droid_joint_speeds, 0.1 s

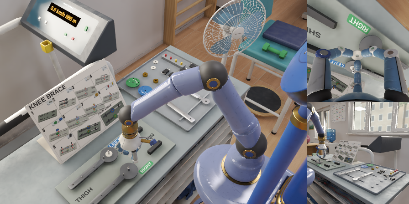R joints -21 28 17 105 -11 49 -46, 432 255 86, 1 -1 -100, 0 100 -1, 23, tips 0 -21 132, 17 8 132, -18 9 132. Torso joints 538. Base. Camera -87 742 1138, 44 -53 -72, -76 -65 1

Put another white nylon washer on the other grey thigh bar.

[-0.17, 0.12, 0.00, -0.11, -0.05, -0.01, 0.19, 0.94, 0.000, 0.000, 0.000, 0.000, 0.000, 0.000, 0.000, 0.000, 0.000, 0.000, 0.000, 0.000, 0.00]
